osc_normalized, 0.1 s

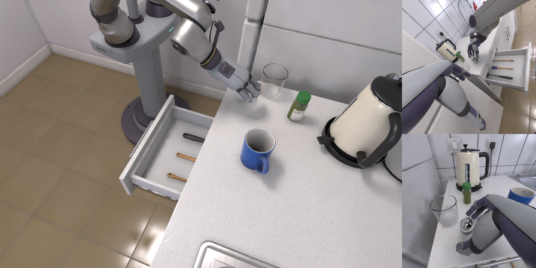R 705 -305 353, 15 55 -82, 97 -26 0, 74, tips 17 6 137, 27 96 138, 6 97 138, -16 97 134. L 454 -92 508, 0 0 -100, -86 52 0, 106, tips 17 12 136, 28 -115 137, 5 -116 138, -18 -116 134. Camera 881 -903 917, -28 51 -81, 86 51 3

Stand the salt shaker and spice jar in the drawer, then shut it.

[0.004, 0.003, -0.006, 0.000, 0.000, 0.000, -0.09, 0.000, 0.029, 0.000, -0.003, -0.028, 0.000, 0.000, -0.030, 0.000, 0.003, -0.030, 0.000, 0.000, 0.000, 0.000, 0.000, 0.000, 0.000, -1.00, 0.000, 0.000, 0.000, 0.000, 0.000, 0.000, 0.000, 0.000, 0.000, 0.000, 0.000, 0.000]
